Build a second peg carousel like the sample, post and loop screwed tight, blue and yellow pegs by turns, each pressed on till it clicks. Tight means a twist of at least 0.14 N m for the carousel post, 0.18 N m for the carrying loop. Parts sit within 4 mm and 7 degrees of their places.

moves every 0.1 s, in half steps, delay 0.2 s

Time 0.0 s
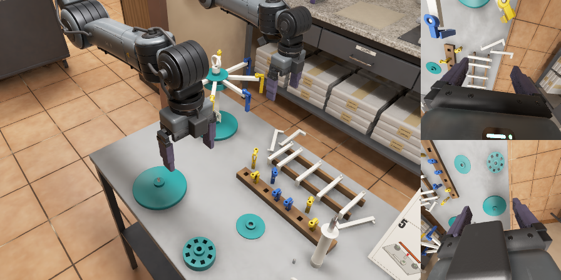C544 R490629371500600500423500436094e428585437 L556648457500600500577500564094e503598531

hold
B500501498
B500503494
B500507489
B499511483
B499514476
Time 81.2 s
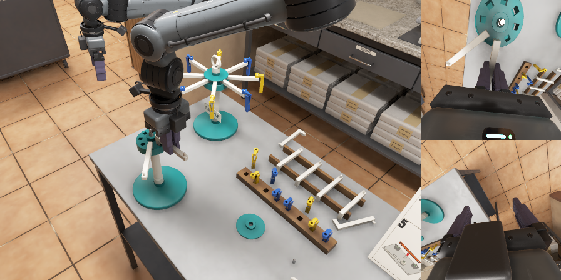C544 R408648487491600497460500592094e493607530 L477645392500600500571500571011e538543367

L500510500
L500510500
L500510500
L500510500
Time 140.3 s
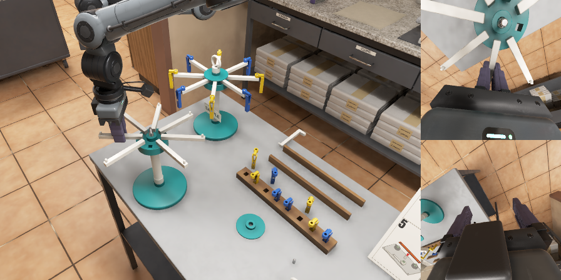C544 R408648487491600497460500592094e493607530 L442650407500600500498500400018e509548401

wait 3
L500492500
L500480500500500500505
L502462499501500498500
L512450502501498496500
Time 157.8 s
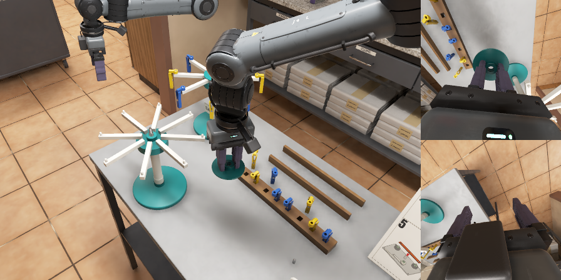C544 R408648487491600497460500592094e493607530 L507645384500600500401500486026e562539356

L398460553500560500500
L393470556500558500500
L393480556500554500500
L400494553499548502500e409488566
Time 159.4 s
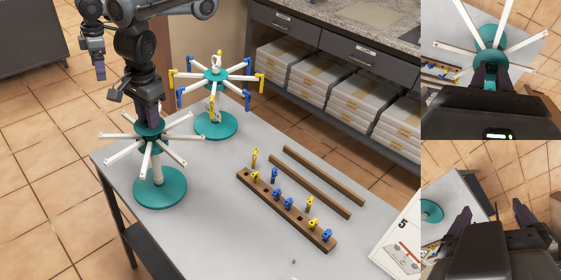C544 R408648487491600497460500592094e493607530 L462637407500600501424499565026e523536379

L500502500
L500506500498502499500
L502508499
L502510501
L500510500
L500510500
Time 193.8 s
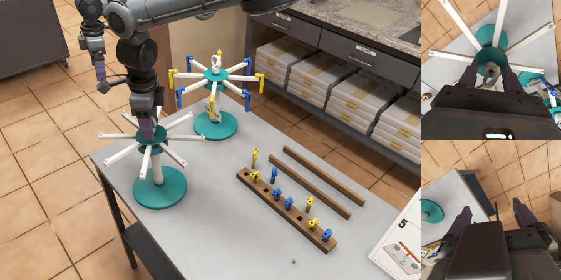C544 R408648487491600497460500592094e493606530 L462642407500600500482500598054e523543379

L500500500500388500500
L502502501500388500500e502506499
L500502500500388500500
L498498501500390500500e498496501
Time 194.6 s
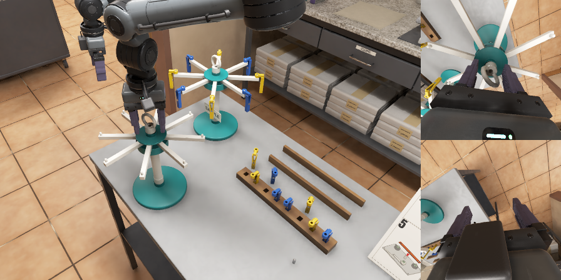C544 R408648487491600497460500592094e493607530 L463642407499600500405499469054e525548378

L500502500500432500460
L498496499500474500460
L500498500500494500460
L500500500500500500465
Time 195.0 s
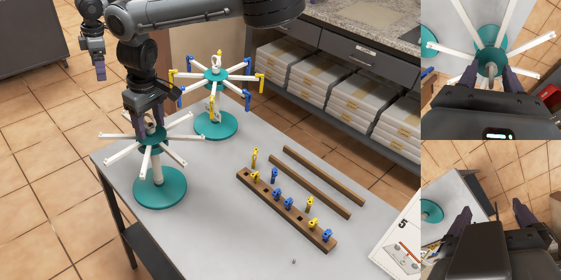C544 R408648487491600497460500592094e493607530 L462642407499600499441499420042e524547379

L500502500500500500500
hold
hold
hold
L500502500500548500500
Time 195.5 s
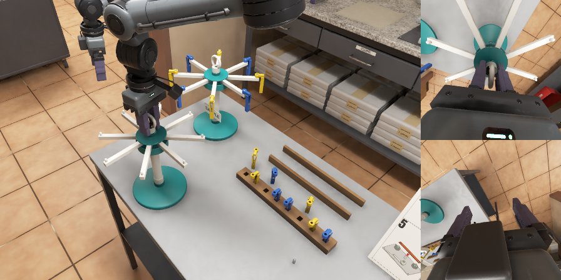C544 R408648487491600497460500592094e493607530 L462642407500600499441499419025e524547379

L500502500500596500500
L500502500500612500500e493472504
L500502500500612500500
L500502500500612500500
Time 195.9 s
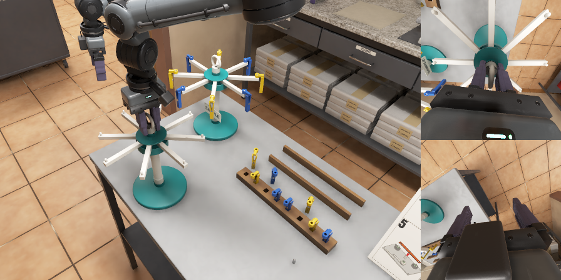C544 R408648487491600497460500592094e493607530 L462642407499600500411499454025e524545379

L500502500500612500500
L500502500498612499500e488470511
L500502500498612499500
L500502500500614500500
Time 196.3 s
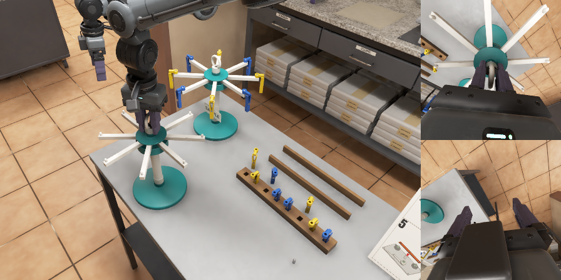C544 R408648487491600497460500592094e493607530 L462642407500600500411500546025e522537380

L500502500500614500500
L500502500500612500500e490468514
L500502500500612500500e493482508
L500502500498612499500e498496501
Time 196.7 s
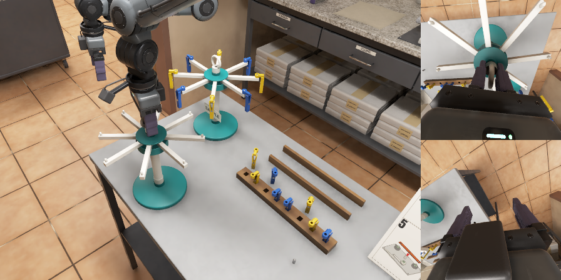C544 R408648487491600497460500592094e493607530 L462642407500600500477500597025e520531383

L500502500500612500500e500498500
L500502500500612500500e500504500
L500502500498614499500e501504498
L500502500500612500500
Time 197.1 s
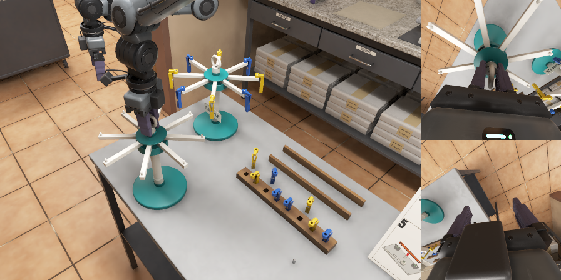C544 R408648487491600497460500592094e493607530 L462642407500600500558500581025e519531383

L500502500500612500500e497496503
L500502500500614500500
L500502500500614500500
L502502501500612500500
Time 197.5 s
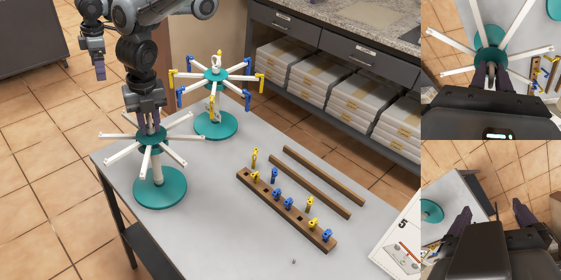C544 R408648487491600497460500592094e493606530 L462642407500600500600500509025e519529384

L500502500500604500529
L500502500500566500500
hold
hold
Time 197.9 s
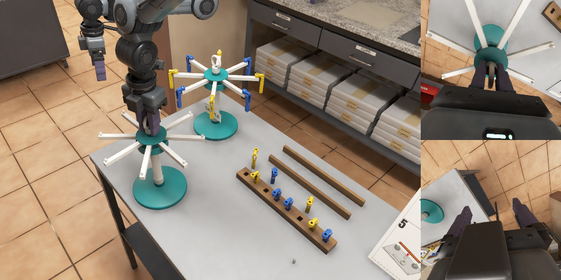C544 R408648487491600497460500592094e493606530 L462642407500600500582500442025e517524388

hold
hold
L500498500500492500500
L500500500500454500500
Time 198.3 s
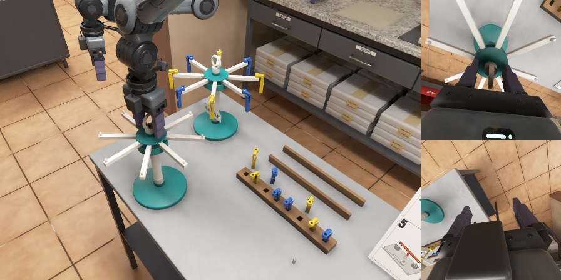C544 R408648487491600497460500592094e493606530 L462642407500600500581500441054e517524388

L500500500500414500500
L500500500500396500500
L500500500499392502500
L500502500500392500500
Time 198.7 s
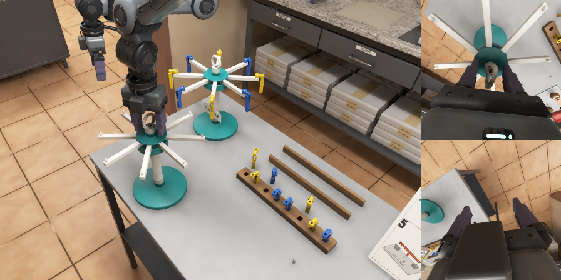C544 R408648487491600497460500592094e493606530 L462642407500600500600500492054e518528385

L500500500500392500500
L500500500500392500500
L500500500500394500500
L500500500500392500500
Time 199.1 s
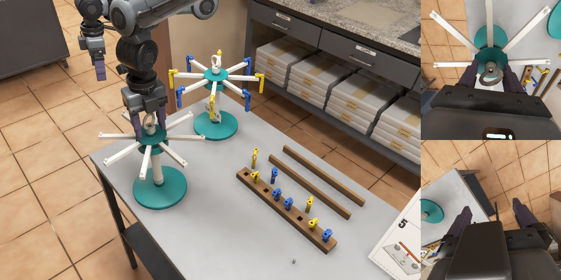C544 R408648487491600497460500592094e493606530 L462642407500600500574500567054e521535381

L499500502500392500500
L500502500500392500500
L500500500500392500500
L500500500500392500500
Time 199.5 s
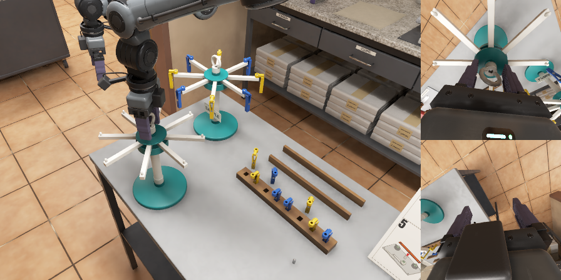C544 R408648487491600497460500592094e493606530 L462642407500600500501500600054e523541379

L500500500500392500500e507518496
L500500500500392500500
L500500500500400500460
L500502500500436500460
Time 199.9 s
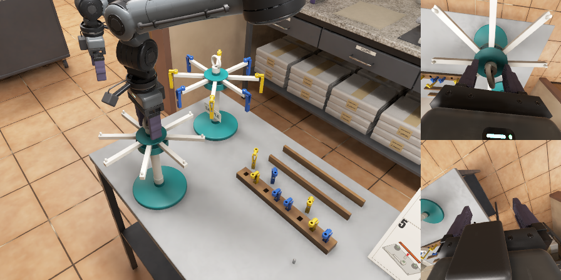C544 R408648487491600497460500592094e493606530 L462642407500600500434500576054e524545379

L500502500500476500460
hold
L500500500500500500500
L500500500500500500460
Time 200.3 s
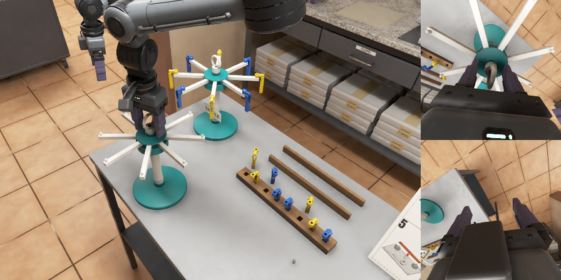C544 R408648487491600497460500592094e493606530 L462642407499600500410500544044e525548378

L500500500500500500470
hold
hold
L500500500500542500500
L500500500500584500500
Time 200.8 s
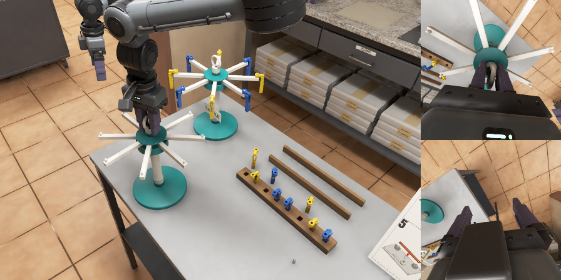C544 R408648487491600497460500592094e493606530 L462642407499600500410500544025e525548378

L500500500500598500500
L500500500500600500500e495474503
L500500500500600500500
L500500500498600499500
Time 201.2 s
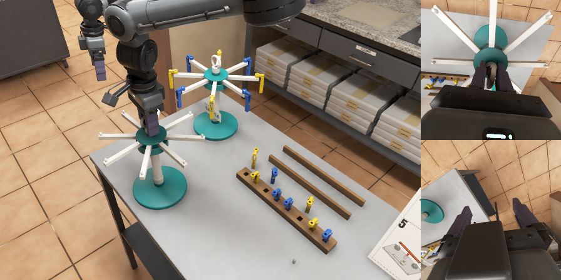C544 R408648487491600497460500592094e493606530 L462642407500600500451500587025e524546379

L502500501498600499500
L500500500500600500500
L500500500500600500500
L500500500498600499500e488470511
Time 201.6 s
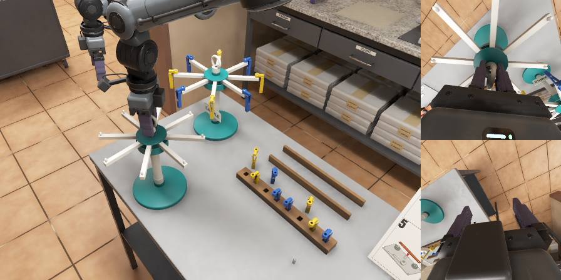C544 R408648487491600497460500592094e493606530 L462643407500600500534500594025e522539380

Re500504500 L500500500500600500500
L502500501500596500500
L500500500500578500500
L499500502500556500500
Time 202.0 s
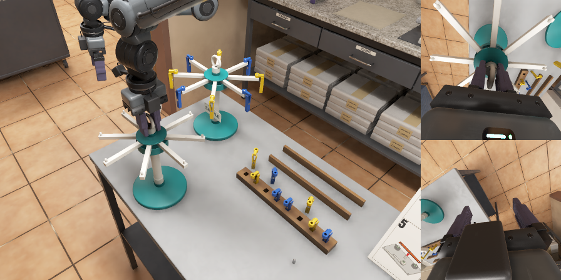C544 R408648487491600496460500592094e493607530 L462643407500600500588500547025e520533382

L500500500500532500500
L500500500500514500500
L500500500500506500500
hold
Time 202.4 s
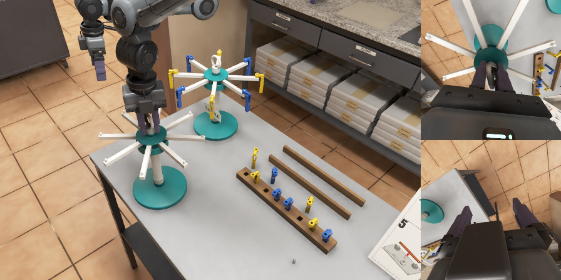C544 R408648487491600497460500592094e493607530 L462643407500600500598500522023e519531383

hold
L500500500500502500531
hold
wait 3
L500500500500502500500
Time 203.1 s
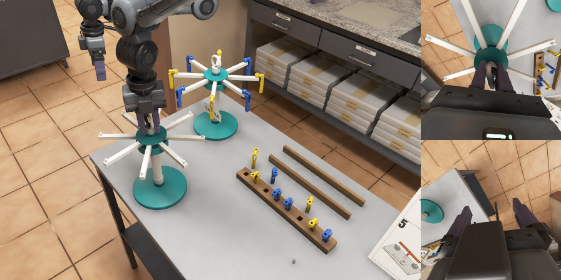C544 R408648487491600497460500592094e493607530 L462643407500600500598500521031e519531383

hold
hold
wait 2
L500490500
L500480500
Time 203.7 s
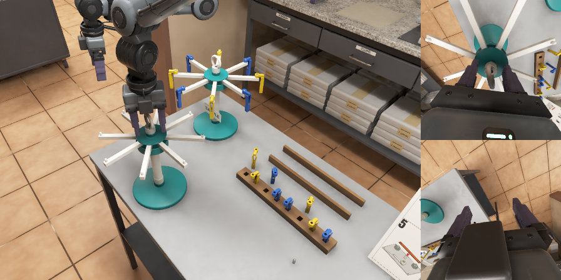C544 R408648487491600497460500592094e493607530 L462643407500600500598500520054e519531383

L500464500
L504450501500498500474
L515432500500492500500
L532428497500482500500
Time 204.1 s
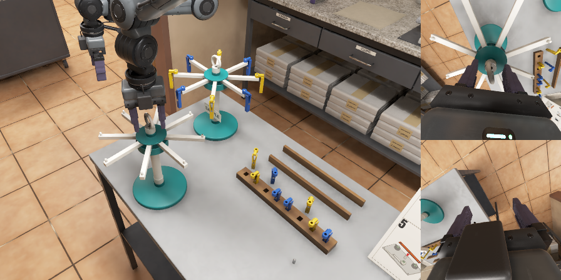C544 R408648487491600497460500592094e493607530 L463638407500600500598500520054e520528383

L566452497500466500500
L597484496501450498500
L610506496501440498500
L606518494500436500500
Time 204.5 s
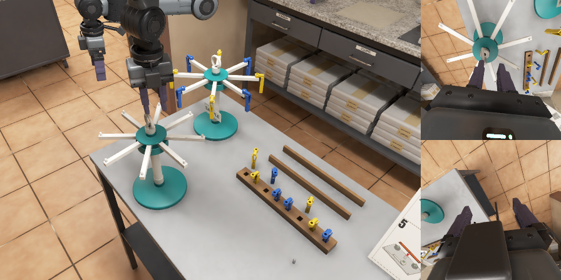C544 R408648487491600496460500592094e493607530 L473624407499600500592501539028e532521373

L603526498500434500500
L601534497501430498500e559524464
L595542495501430498500
L589550496500430500500
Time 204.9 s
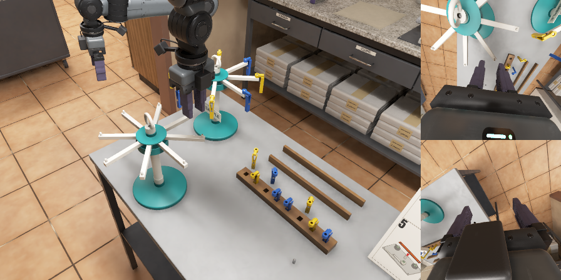C544 R408648487491600496460500592094e493607530 L497629406500600499563501578028e547526362

L585560496500428500500
L578568498502428501500
L570578498500432500500e549564483
L561586498500432500500
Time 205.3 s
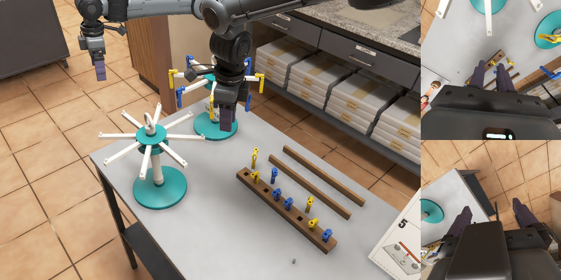C544 R408648487491600496460500592094e493607530 L516641405500600500513500599028e559536357

L549594498500434500500
L536598498500438500500
L523596501500446500500
L515586500500456500500
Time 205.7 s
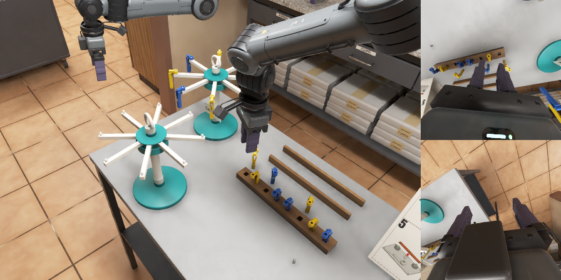C544 R408648487491600497460500592094e493607530 L528660405500600500463500593028e565550357

L506562500500472500500
L502540499500484500500
L499522498
L500512500
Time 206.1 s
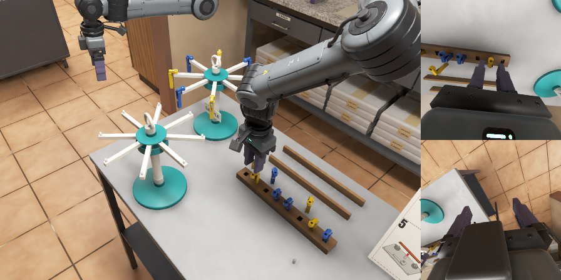C544 R408648487491600497460500592094e493607530 L531677405501600500438501578028e564558359

L499506502e508510500
L499504502
hold
hold
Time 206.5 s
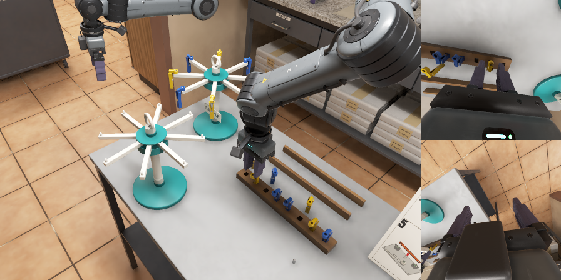C544 R408648487491600497460500592094e493607530 L531680405500600500437500577028e564560359

hold
L501508498500498500500
L499516498
L498522499
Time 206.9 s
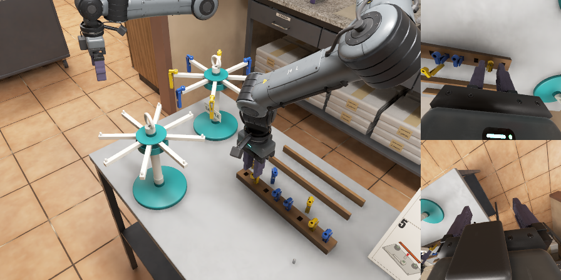C544 R408648487491600497460500592094e493607530 L531681405500600500436500577028e564561359

L500522500
L502518499
L501512498
hold
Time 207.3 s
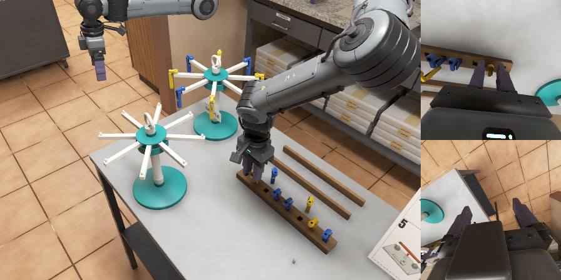C544 R408648487491600497460500592094e493607530 L531685405501600500436500577028e563563360

L499502502
L500500500500500500472
L500500500
hold
hold
